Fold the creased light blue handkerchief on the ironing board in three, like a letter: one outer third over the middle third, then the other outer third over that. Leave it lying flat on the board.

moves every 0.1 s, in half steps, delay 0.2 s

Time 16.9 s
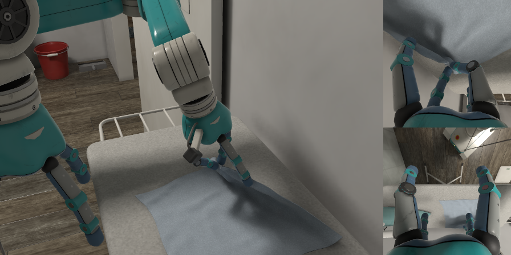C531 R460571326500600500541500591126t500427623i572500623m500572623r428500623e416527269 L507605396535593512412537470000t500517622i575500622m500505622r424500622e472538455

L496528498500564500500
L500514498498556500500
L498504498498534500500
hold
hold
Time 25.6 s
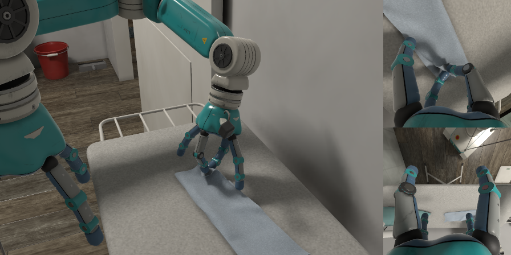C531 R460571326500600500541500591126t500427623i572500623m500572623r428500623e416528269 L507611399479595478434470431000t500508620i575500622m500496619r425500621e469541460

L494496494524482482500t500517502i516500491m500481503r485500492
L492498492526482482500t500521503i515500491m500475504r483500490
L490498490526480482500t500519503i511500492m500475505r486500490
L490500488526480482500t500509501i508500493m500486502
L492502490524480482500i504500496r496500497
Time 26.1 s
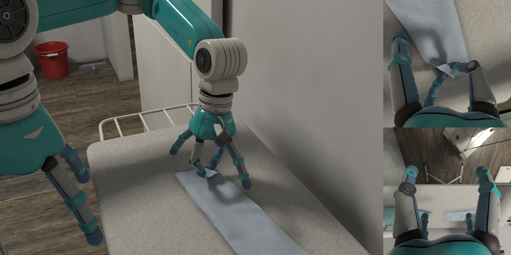C531 R460571326500600500541500591126t500427623i572500623m500572623r428500623e416528269 L507612398495600497444495417037t500527623i592500612m500476622r407500612e470538457

L494504496522482482500i503500497m500499500r497500497
L504502512514490488500
L514502532506496496500r498500498
L522502546
L524502550
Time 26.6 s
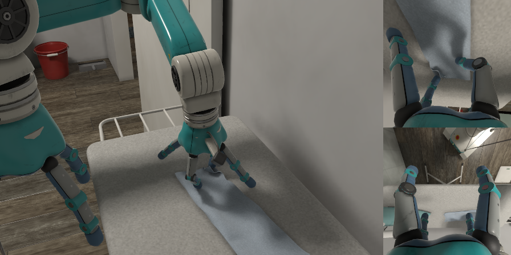C531 R460571326500600500541500591126t500427623i572500623m500572623r428500623e416528269 L507613398507599512455514412045t500529623i592500612m500471623r404500609e472537454

L524500550
L524496550
L518482542
L512464528
L504450514496500502500e488474512
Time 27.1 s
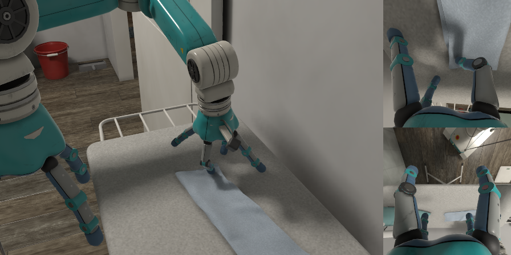C531 R460571326500600500541500591126t500427623i572500623m500572623r428500623e416528269 L514612412506599512455514412045t500529623i592500613m500471623r403500608e468536460

L494446506494500504500
L484444500492500504500
L472440498492500504500
L460436494492500504500
L450432488492500504500
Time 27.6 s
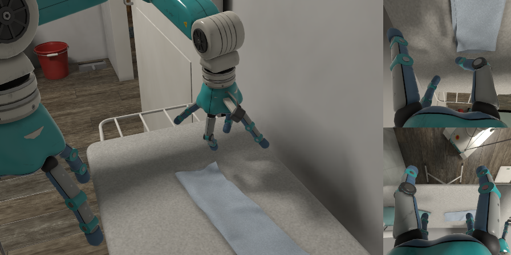C531 R460571326500600500541500591126t500427623i572500623m500572623r428500623e416527269 L512600414504600508455509411045t500529623i592500613m500471623r403500608e464530465

L440428482492500506500
L438430478492500506500
L458456486
L484484496
L498496500
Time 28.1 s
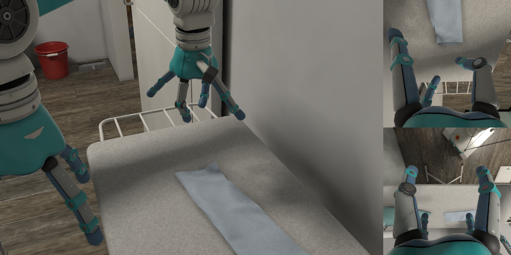C531 R460571326500600500541500591126t500427623i572500623m500572623r428500623e416527269 L499583409500600500454500411045t500529623i592500613m500471623r403500608e459524470

hold
hold
hold
hold
hold
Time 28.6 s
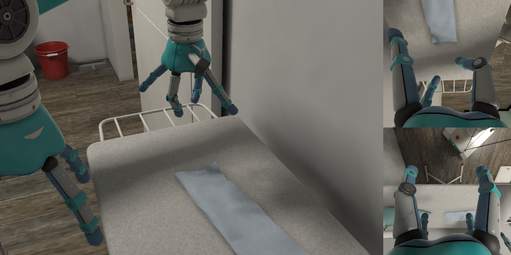C531 R460571326500600500541500591126t500427623i572500623m500572623r428500623e416527269 L498582409500600500455500411045t500529623i592500613m500471623r403500608e459524470

hold
hold
hold
hold
hold
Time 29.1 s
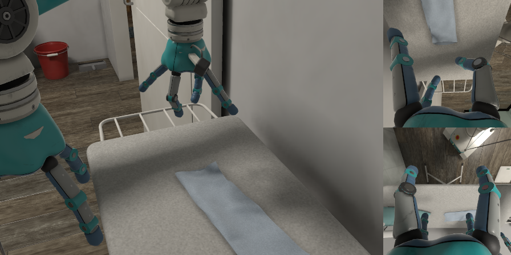C531 R460571326500600500541500591126t500427623i572500623m500572623r428500623e416527269 L498582409500600500455500411045t500529623i592500613m500471623r403500608e459524470

hold
hold
hold
hold
hold
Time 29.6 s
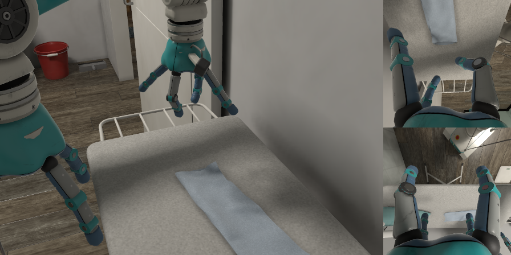C531 R460571326500600500541500591126t500427623i572500623m500572623r428500623e416527269 L498582409500600500455500411045t500529623i592500613m500471623r403500608e459524470

done
